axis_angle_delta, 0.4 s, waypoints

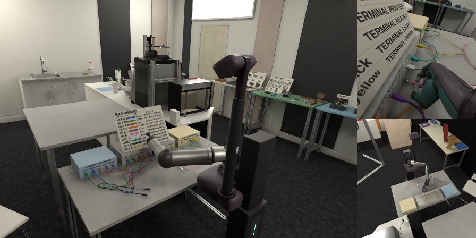R 683 79 35, 45 5 -89, -3 -100 -7, 0, tips 18 35 106, 19 55 108, 7 45 62, -10 43 55, -22 42 50. Base. Camera -609 924 901, 73 -59 -34, -62 -79 4

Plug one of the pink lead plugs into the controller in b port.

position: 1.2 -0.1 0.1; rotation: -0.22 0.89 0.41 1.3; gripper: 0.0; thumb: 0.1 0.7 -0.3; index: 0.1 -0.8 -0.4; middle: 0.0 0.0 0.0; ring: 0.0 0.0 0.0; little: 0.0 0.0 0.0
base: 0.0 0.0 0.0
